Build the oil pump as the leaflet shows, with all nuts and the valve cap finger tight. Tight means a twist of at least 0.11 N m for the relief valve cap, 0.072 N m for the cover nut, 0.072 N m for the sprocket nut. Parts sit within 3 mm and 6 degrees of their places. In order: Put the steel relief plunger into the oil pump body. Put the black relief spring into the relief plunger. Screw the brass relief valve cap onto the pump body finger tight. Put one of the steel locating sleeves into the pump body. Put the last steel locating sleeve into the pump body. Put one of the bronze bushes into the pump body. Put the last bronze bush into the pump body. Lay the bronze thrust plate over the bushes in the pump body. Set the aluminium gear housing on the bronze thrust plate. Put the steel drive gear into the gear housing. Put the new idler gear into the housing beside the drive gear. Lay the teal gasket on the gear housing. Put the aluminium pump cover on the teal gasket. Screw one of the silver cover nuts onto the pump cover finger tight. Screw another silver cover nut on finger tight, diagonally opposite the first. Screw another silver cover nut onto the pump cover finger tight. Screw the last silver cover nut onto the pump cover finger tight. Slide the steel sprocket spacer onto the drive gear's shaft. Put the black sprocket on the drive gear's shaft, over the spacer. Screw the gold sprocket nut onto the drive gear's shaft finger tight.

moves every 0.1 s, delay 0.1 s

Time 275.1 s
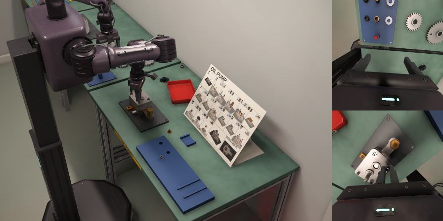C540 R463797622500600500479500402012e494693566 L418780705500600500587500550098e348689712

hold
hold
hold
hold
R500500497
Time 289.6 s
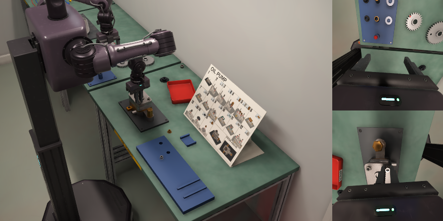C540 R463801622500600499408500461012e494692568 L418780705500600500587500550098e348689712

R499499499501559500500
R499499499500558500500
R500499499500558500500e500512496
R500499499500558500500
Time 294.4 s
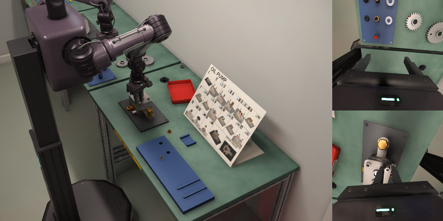C540 R463801622500600500442500419021e488677577 L418780705500600500587500550098e348689712

R500500499500477500500
R500500499500492500500
hold
hold
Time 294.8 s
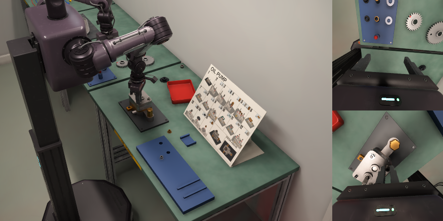C540 R463801622500600500477500403012e489678576 L418780705500600500587500550098e348689712

hold
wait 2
R499499499500525500500e507515491
R499499499500550500500e514529480
R499499499501558500500
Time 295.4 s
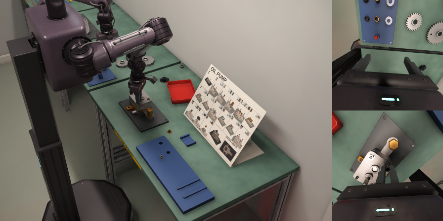C540 R463801622500600499462500407012e490681575 L418780705500600500587500550098e348689712

R499499499501559500500
R499499499500559500500
R499499499500558500500
R499499499501558500500
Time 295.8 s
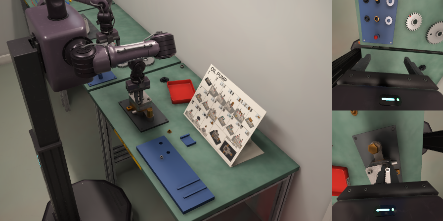C540 R463801622500600499404500472012e494692568 L418780705500600500587500550098e348689712

R499499499501558500500
R499499499500558500500e501512494
R499499499500558500500e500506498
R499499499500558500500
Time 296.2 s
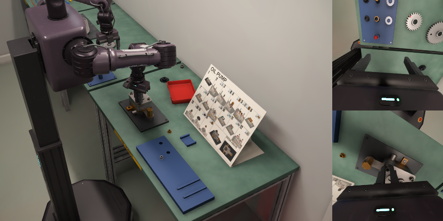C540 R463801622500600500418500557012e494699564 L418780705500600500587500550098e348689712

R499499499500558500500
R499499499500559500500
R500499499500559500500e499508498
R500499499500558500500e500497502
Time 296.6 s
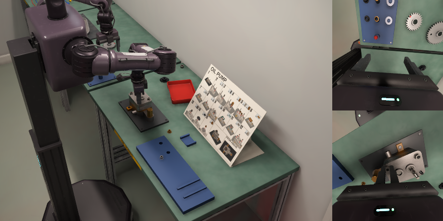C540 R463801622500600500505500600012e494705562 L418780705500600500587500550098e348689712

R499499499500558500500e500499501
R499499499500558500500e500498502
R499499499500558500500e500499501
R499499499500558500500e499499503
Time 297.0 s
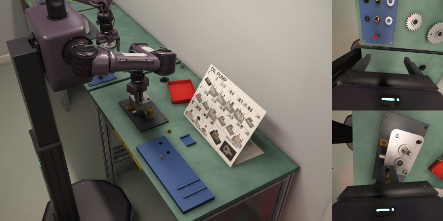C540 R463801622500600500581500559012e494704562 L418780705500600500587500550098e348689712

R499499499500558500500e500502499
R499499499500559500500e500499501
R499499499500557500500
R499499499500550500500e499506499
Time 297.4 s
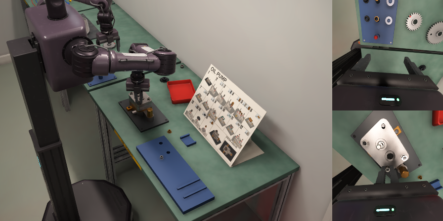C540 R463801622500600500596500473012e494705562 L418780705500600500587500550098e348689712

R500499499500540500510
R499499499500523500509
hold
hold
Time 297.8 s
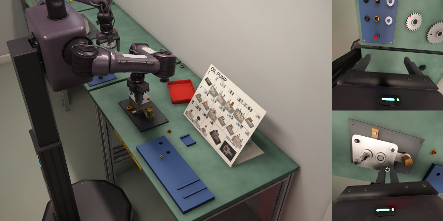C540 R463801622500600500573500431012e494707561 L418780705500600500587500550098e348689712

hold
R500499498
R500499498500496500500
R500500498500475500500
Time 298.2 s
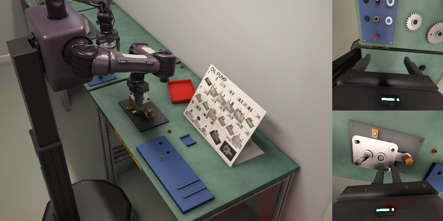C540 R463801622500600500573500432021e494707561 L418780705500600500587500550098e348689712

R500500498500453500500
R500499498500444500500e501484507
R499499499500442500500
R499499499500441500500
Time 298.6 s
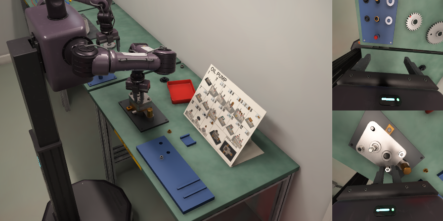C540 R463801622500600500600500495021e494701564 L418780705500600500587500550098e348689712

R499500498500441500500e499483509
R500500498501442500500
R500499499500442500500
R500499499500442500500
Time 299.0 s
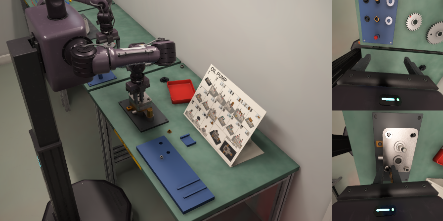C540 R463802622500600500574500567021e494696566 L418780705500600500587500550098e348689712

R499499499500442500500e496482511
R499499498500442500500
R500499498500442500500e494480512
R500499498500442501500
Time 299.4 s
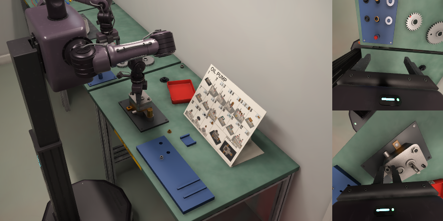C540 R463801622500600500482501598021e492686572 L418780705500600500587500550098e348689712

R500499499500442501500
R499500499501442500500
R499500499501442500500e491482512
R500499498500442500500e493489509
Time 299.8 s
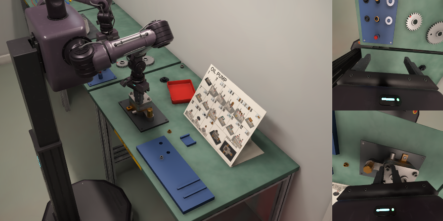C540 R463802622500600500412500548021e488678577 L418780705500600500587500550098e348689712

R500499498500441500500e498499503
R499500498500441500500e499500502
R500499499500442500500e499501502
R500499499500442501500e501501499
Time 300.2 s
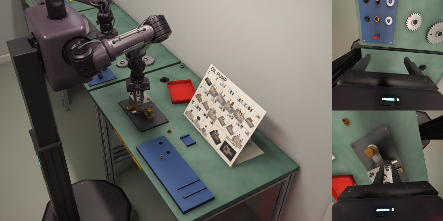C540 R463801622500600500408500461021e488677578 L418780705500600500587500550098e348689712

R500499499500443501500e500499500
R499500498500450500500e502505498
R499500499501460500479e505508494
R500500498500477500500
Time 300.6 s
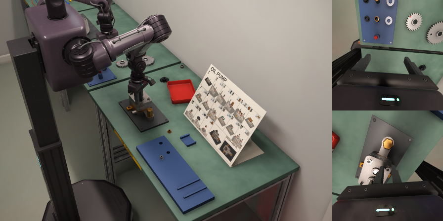C540 R463801622500600500464500407021e489679576 L418780705500600500587500550098e348689712

hold
R499499499500499500500
hold
hold
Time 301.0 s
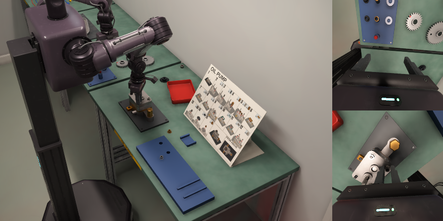C540 R463801622500600499477500403012e489679576 L418780705500600500587500550098e348689712

hold
hold
R499499499500524500500e508515490
R499499499500549500500e513528482
R499499499501557500500 Le502502501
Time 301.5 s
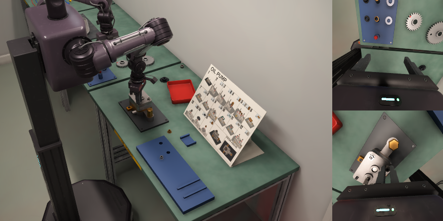C540 R463802622500600499463499407012e490681575 L418780705500600500587500550098e348689712

R499499499501557500500
R499499499500557500500
R499499499500557500500
R499499499500556500500
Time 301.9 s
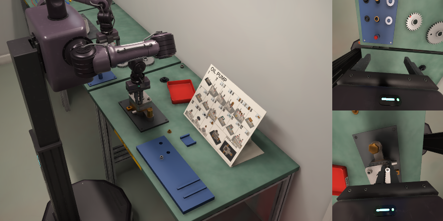C540 R463802622500600499402500479012e494694567 L418780705500600500587500550098e348690712

R499499499500556500500
R499499499500557500500
R500499499500557500500e500508497
R500499499500556500500
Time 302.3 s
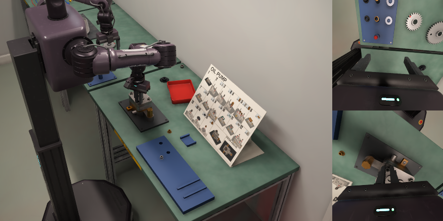C540 R463802622500600499421500562012e494700564 L418780705500600500587500550098e348689712

R500499499500557499500
R500499499500557499500
R500499499500557500500e499508498
R500499499500557500500e500499501
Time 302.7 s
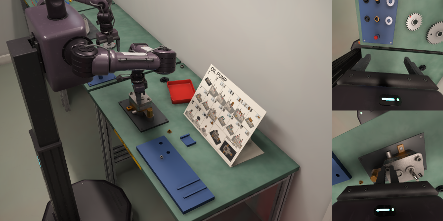C540 R463802622500600500497500600012e494705562 L418780705500600500587500550098e348689712

R500499499500556500500e500497502
R500499499500556500500e499499503
R500499499500557500500e499500502
R500499499500557500500e499501502
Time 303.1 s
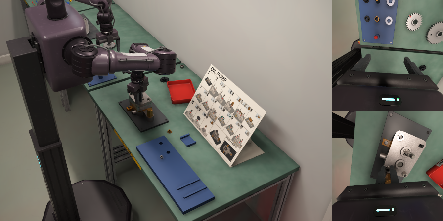C540 R463802622500600500574500567012e494705562 L418780705500600500587500550098e348689712

R500499499500557500500e500499501
R500499498500557500500e499500502
R500499498500557500500e499500502
R499499498500556500500
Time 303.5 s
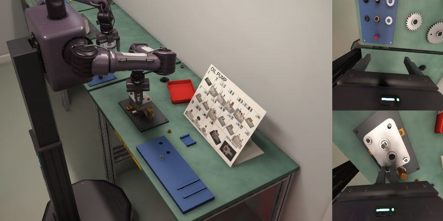C540 R463802622500600500600500497012e494705562 L418780705500600500587500550098e348689712

R499499499500553500500
R499499499500534500500
hold
hold
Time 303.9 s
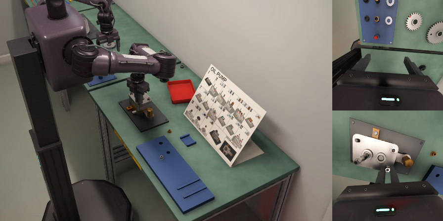C540 R463802622500600500574500432013e494708560 L418780705500600500587500550098e348689712

hold
hold
R499499498500501500510
R499499498500501500508
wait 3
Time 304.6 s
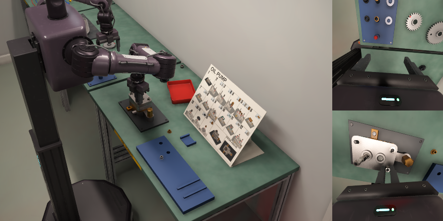C540 R463802622500600500573500432017e494708560 L418780705500600500587500550098e348689712

hold
R500499499e500496503
R501494499500499500500e501491504
R501489497500497500500e503486501
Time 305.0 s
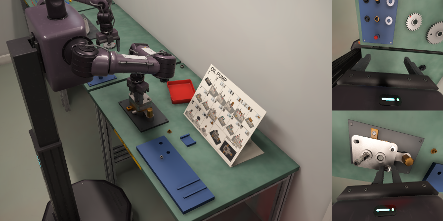C540 R463801622500600500573500432021e494706561 L418780705500600500587500550098e348689712

R503486490500491500500e505481495
R506485482500484500500e506479488
R509490471500474501500
R513496461500464500503
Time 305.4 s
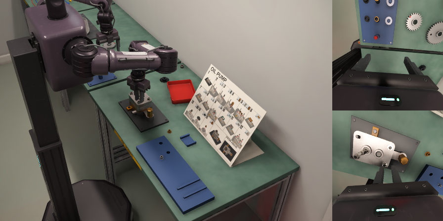C540 R464796619500600500582500442021e496700558 L418780705500600500587500550098e348689712

R516503455500458500500
R518507452500455500500e503488456
R518509451500454500500e500487455
R517509452500454500500
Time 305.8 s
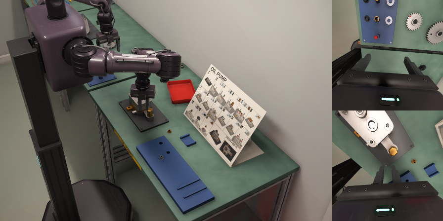C540 R471797600500600500600500500023e498694540 L418780704500600500587500550098e348689712

R517509451500453500500
R517509451500453500500
R516509452500454500500e486492457
R517509453500455500503e484493460
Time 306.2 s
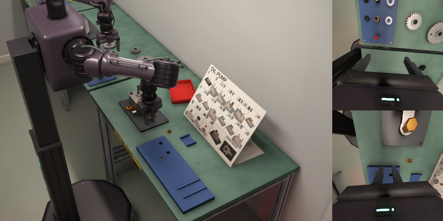C540 R480802576500600500570500572024e493690514 L418780705500600500587500550098e348689712

R517509454500455500500e481494461
R517509454500456499500
R516510456500458499500e476506462
R513512460500460500500e472515464
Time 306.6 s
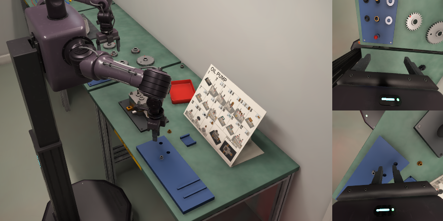C540 R488806556500600500510500600027e483690496 L418780705500600500587500550098e348689712

R511513467500468500500e478514475
R508513477500478500500e488509487
R504510488500488499500e496505497
R501507496e500504501
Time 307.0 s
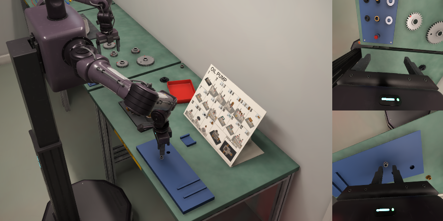C540 R492811544499600500470500595027e476694488 L418779704500600500587500550098e348689712

R500504500500499500500
hold
hold
hold
